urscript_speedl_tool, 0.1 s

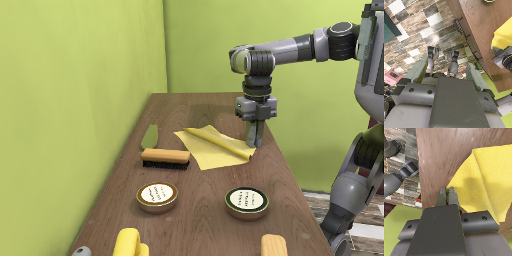R 156 359 751, -1 100 -1, -95 -2 -31, 9. L 349 101 541, 0 100 0, -69 0 73, 94. Camera 373, -1 39 92, 100 2 0

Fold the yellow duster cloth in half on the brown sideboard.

speedl(in_tool([-0.002, 0.028, 0.000, 0.03, 0.03, 0.00]), a=5) # right
rq_move(242) # right
speedl(in_tool([0.000, 0.000, 0.000, 0.00, 0.00, 0.00]), a=5) # left
rq_move(0) # left
